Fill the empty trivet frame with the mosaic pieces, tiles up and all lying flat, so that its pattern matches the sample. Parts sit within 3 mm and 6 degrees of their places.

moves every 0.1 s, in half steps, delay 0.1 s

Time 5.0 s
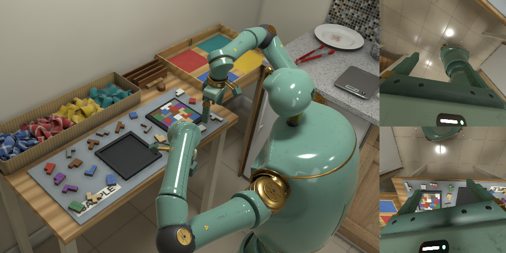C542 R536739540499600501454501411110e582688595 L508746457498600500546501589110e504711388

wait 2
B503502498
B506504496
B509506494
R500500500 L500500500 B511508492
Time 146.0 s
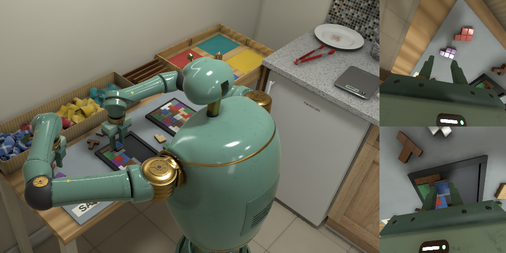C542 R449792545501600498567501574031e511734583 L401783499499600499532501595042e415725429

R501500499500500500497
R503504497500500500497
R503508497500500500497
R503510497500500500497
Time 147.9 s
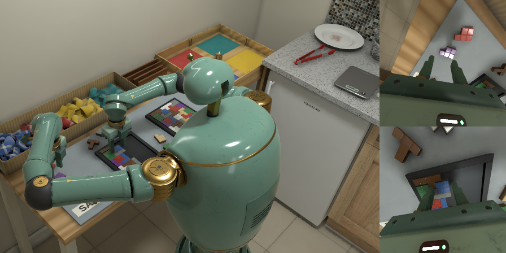C542 R449796544501600498567501574038e511736582 L401783499499600499532501595042e415725429

hold
R500500500500500500497
hold
R501496499
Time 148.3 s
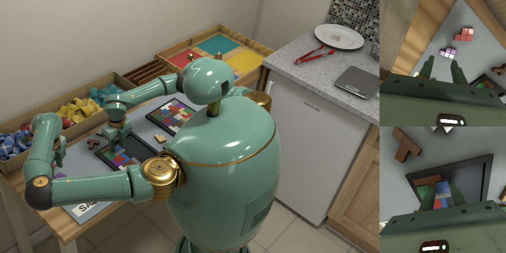C542 R449795544501600498567501574038e511736582 L401783499499600499532501595042e415725429

R501492499
R500486500
R500482500
R500484500
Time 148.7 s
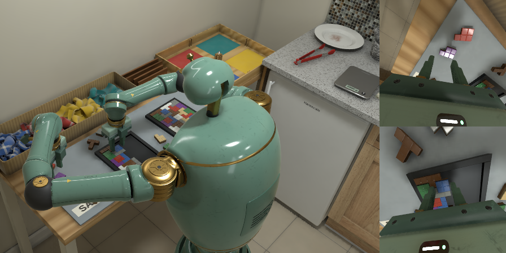C542 R449794544501600498567501574038e511735582 L401783499499600499532501595042e415725429

R501488499
hold
hold
hold
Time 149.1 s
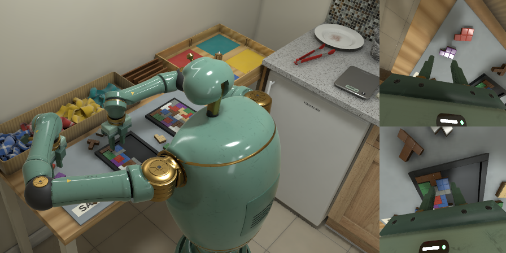C542 R449792544501600498567501574038e511734582 L401783499499600499532501595042e415725429

R514490509500500500497e509502513
R529480517
R548478527500498500497
R558480531
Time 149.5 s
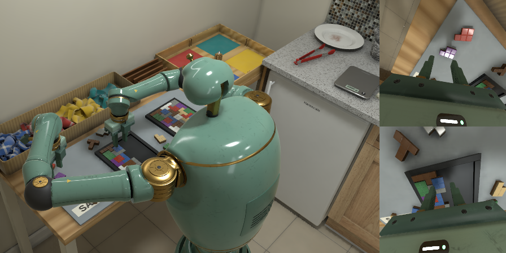C542 R453789546500600498567501574032e513733585 L401783499499600499532501595042e415725429

R569486538499498499497
R578492543499498499500
R584496546499498499497
R584498546500496497500
